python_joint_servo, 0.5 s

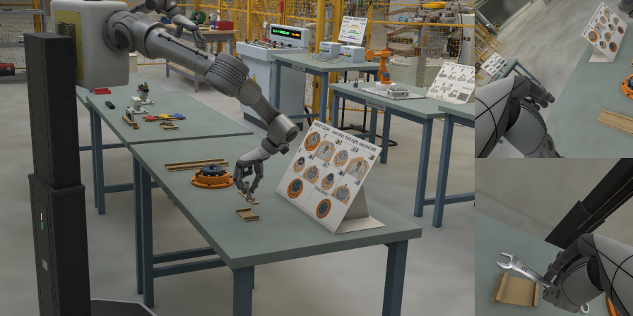R joints 21 76 -53 98 106 -81 -130, 349 -495 85, -1 4 -100, -81 58 3, 8, tips 17 38 134, 26 62 136, 6 63 135, -11 47 60. L joints 49 64 -26 128 82 -79 17, 568 210 467, 0 0 -100, -64 77 0, 104, tips 9 10 133, 25 -112 135, 6 -113 135, -11 -113 131. Torso joints 938. Base. Camera -840 -1970 743, 59 76 -28, 79 -61 2
right.servo_j([0.367, 1.330, -0.930, 1.712, 1.853, -1.417, -2.262])
right.gripper.move(0.008)
right.move_thumb(0.017, 0.038, 0.134)
right.move_index(0.026, 0.062, 0.136)
right.move_middle(0.006, 0.063, 0.135)
right.move_ring(-0.011, 0.047, 0.060)
left.servo_j([0.853, 1.120, -0.452, 2.238, 1.434, -1.382, 0.292])
left.gripper.move(0.104)
left.move_thumb(0.009, 0.010, 0.133)
left.move_index(0.025, -0.112, 0.135)
left.move_middle(0.006, -0.113, 0.135)
left.move_ring(-0.011, -0.113, 0.131)
torso.move(0.938)
base.move(0.000, 0.000, 0.000)

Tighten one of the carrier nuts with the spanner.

right.servo_j([0.352, 1.333, -0.857, 1.792, 1.987, -1.106, -1.747])
right.gripper.move(0.000)
right.move_thumb(0.018, 0.058, 0.127)
right.move_index(0.024, 0.052, 0.132)
right.move_middle(0.006, 0.055, 0.131)
right.move_ring(-0.011, 0.046, 0.060)
left.servo_j([0.852, 1.121, -0.451, 2.240, 1.434, -1.381, 0.293])
